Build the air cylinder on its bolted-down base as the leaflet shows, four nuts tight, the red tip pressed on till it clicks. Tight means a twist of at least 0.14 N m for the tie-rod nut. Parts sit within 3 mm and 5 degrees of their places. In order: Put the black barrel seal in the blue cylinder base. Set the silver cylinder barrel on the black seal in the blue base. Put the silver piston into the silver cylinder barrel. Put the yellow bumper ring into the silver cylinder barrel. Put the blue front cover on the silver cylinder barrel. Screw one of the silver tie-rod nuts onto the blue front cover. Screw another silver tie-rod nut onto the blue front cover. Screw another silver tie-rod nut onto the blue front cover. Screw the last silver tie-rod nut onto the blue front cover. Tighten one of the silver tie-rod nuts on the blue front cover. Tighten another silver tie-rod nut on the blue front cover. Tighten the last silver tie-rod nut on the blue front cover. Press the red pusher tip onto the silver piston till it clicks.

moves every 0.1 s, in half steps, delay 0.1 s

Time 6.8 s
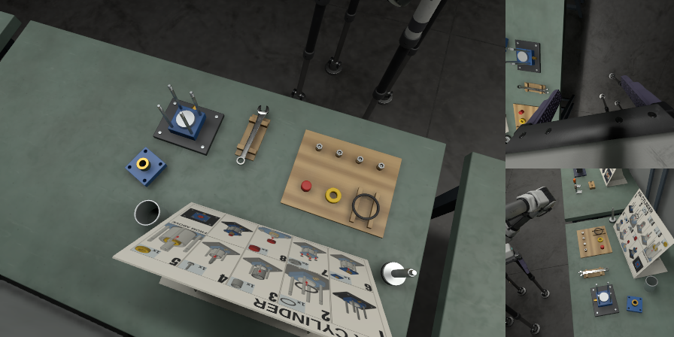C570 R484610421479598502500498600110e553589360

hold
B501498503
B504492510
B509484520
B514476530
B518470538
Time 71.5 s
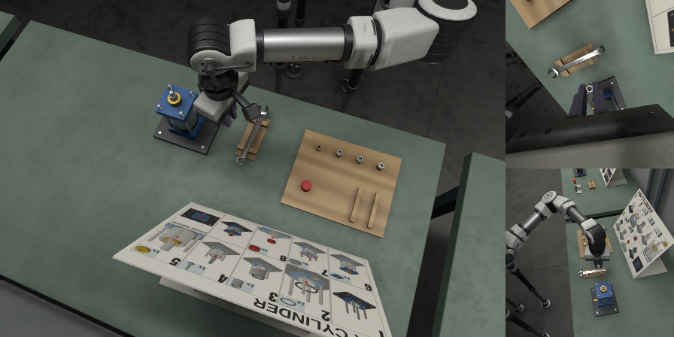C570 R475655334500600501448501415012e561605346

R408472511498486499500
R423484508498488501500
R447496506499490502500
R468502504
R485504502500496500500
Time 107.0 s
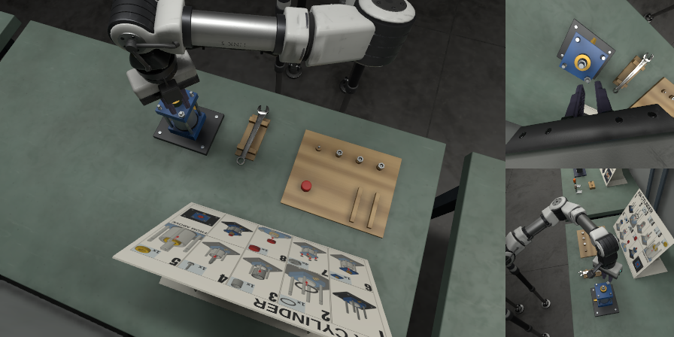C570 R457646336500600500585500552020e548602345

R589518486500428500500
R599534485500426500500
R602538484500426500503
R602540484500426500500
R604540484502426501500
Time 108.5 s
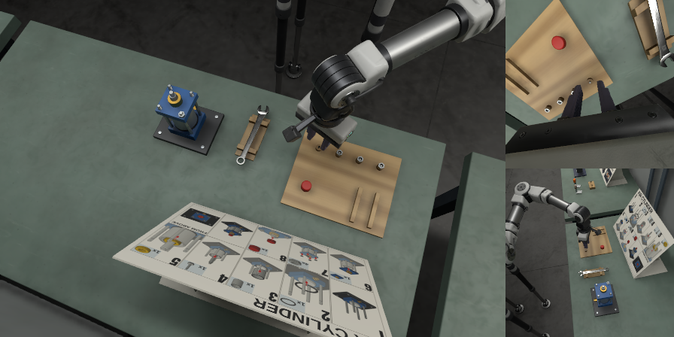C570 R534673325500600500419500558028e610604376

R550532493500460500500
R528522495500474500500
R513512497
R504504499499496498500
hold
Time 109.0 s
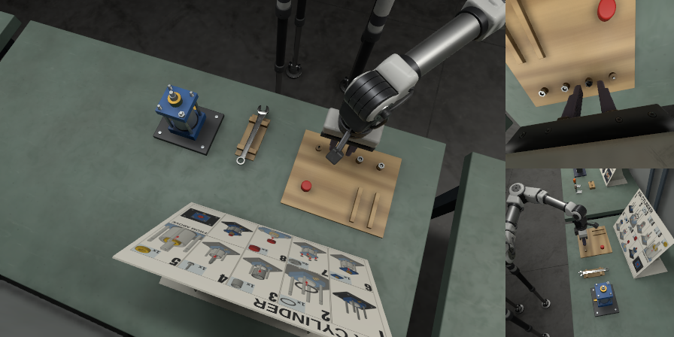C570 R543679323500600500406499535028e613606380

R500498500500500500500
hold
hold
R500506500
R500512500
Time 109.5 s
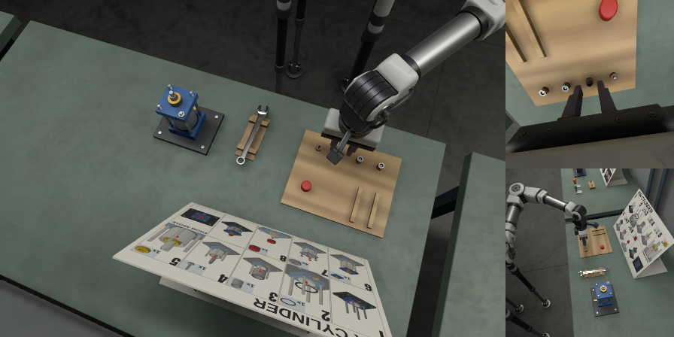C570 R544679323500600500406500534028e613606380

R500518500
R500520500500502500500
R500516500
R500512500
hold
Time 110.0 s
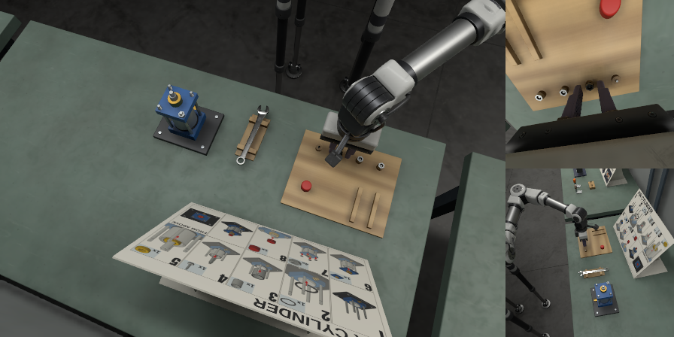C570 R544683323500600500406500535028e613607379

hold
hold
R500500500500500500472
hold
hold
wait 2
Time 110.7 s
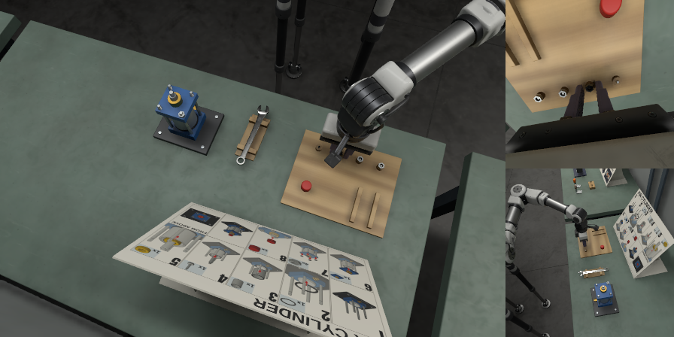C570 R544683323500600500406500535015e613608379

hold
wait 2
R500496500
R498490501500498500500
R487480509500494500500
R474472520500490500500
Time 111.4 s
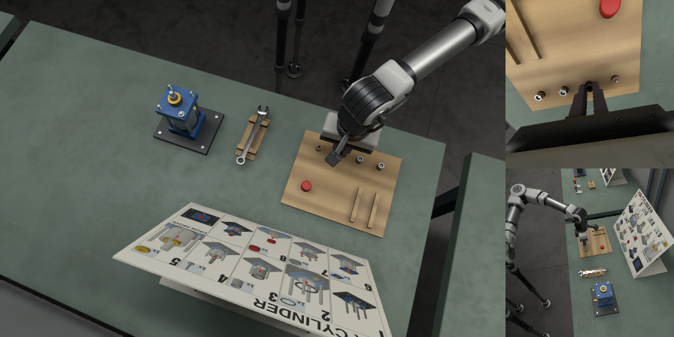C570 R543681324500600500406500533012e613606379

R454466531500482500500
R439464544500476500500
R426462551500472500500
R421462555500470500500e470486471
R418462557502468501500e469504463
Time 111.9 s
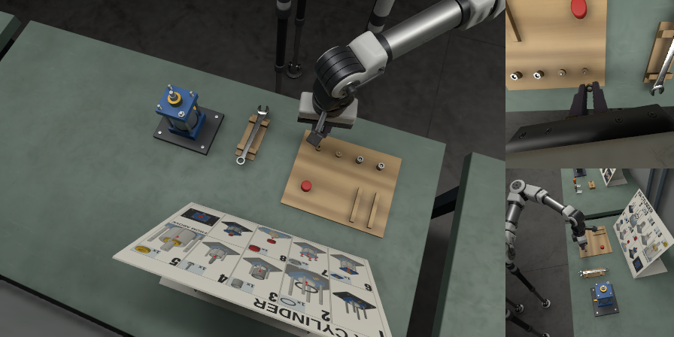C570 R529673333500600500401500515012e608600377

R418462557502466501500e461500459
R417462554500466500500e455506453
R418462552500468500500e446494454
R415464546500468500500e437498450
R411462538500468500500e427496447
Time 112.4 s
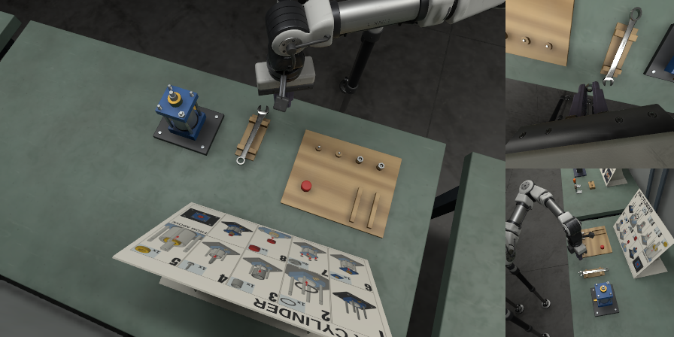C570 R505662348500600500401500483012e594599363

R406464527500468500500e417494447
R405464516500468500500e409500447
R403464507500466500500e407496454
R400464504499466502500
R398464504499468502500e400488471
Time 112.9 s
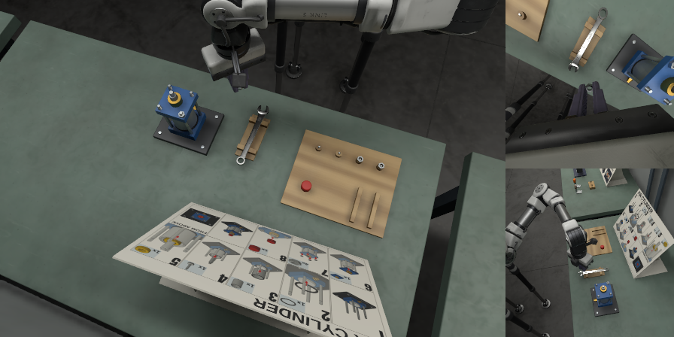C570 R480653353501600500411501455012e570597351

R400464504499468502500e398500473
R400466502500468500500e399496481
R402468503500468500500
R408476504499468502500
R420492503499468502500
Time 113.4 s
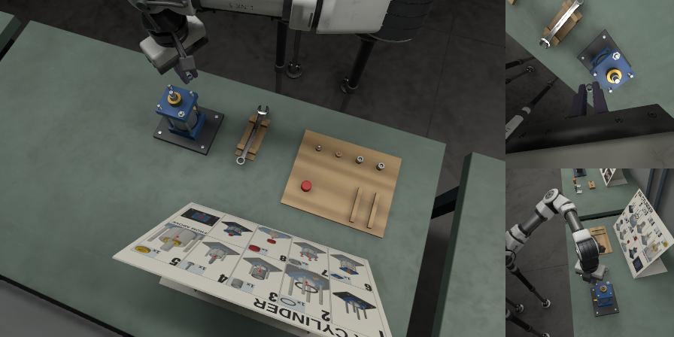C570 R455644354500600501427501431012e545594348

R444514501499470502500
R463528500500476500500
R481532501500482500500
R494528500500488500500
R500518500
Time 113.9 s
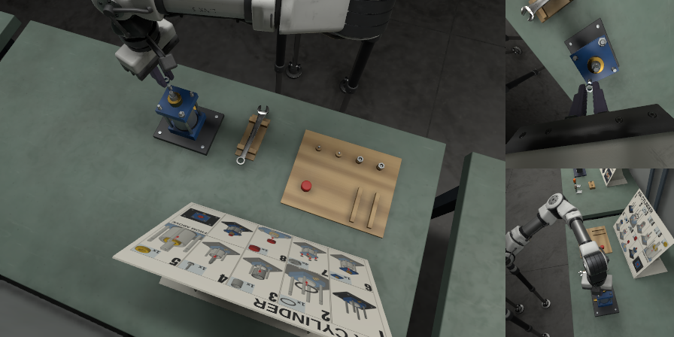C570 R446649354500600501442501419012e536594348

hold
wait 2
R502502501
R502504501
R500508500
R500510500
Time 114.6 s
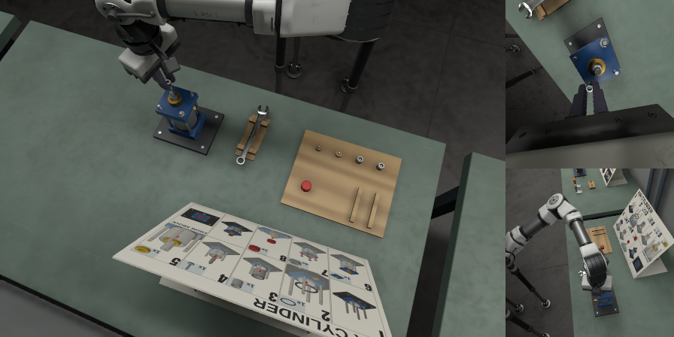C570 R446651354500600501443501418012e536594347

R499512502
R500512500
R500512500
R500510500
R500506500
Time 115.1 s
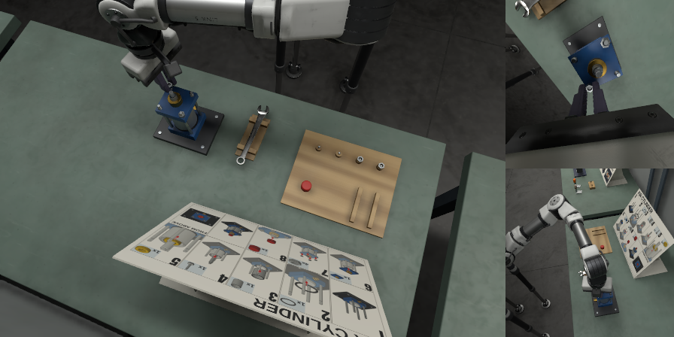C570 R446654354500600501442501418012e536596347

hold
R500502500
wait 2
R501502498498544499500
R501502498499588502500
R501502498500610500500
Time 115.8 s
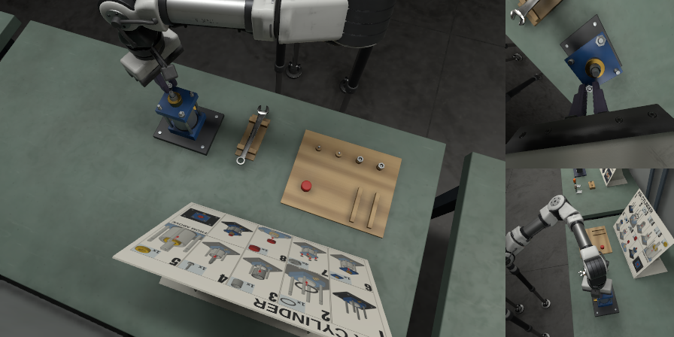C570 R446655354500600501421500438012e536598346

R500502500500612500500e497536489
R500502500500612500500
R501502498500612500500
R501502498500612500500
R499502498499612502500
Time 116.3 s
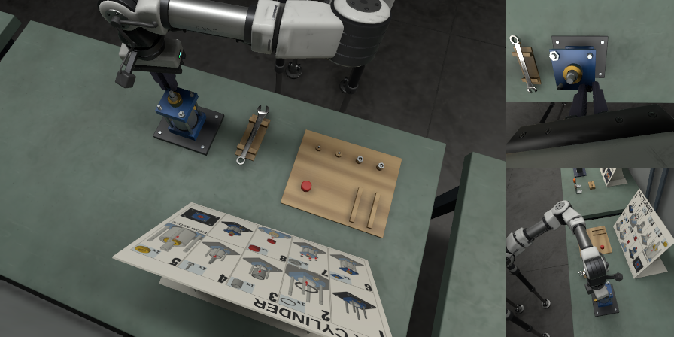C570 R446655354500600500403500523012e535604344

R499502498499610502500
R499502498500610500500
R498502499500612500500
R498502499500612500500
R498502499500610500500
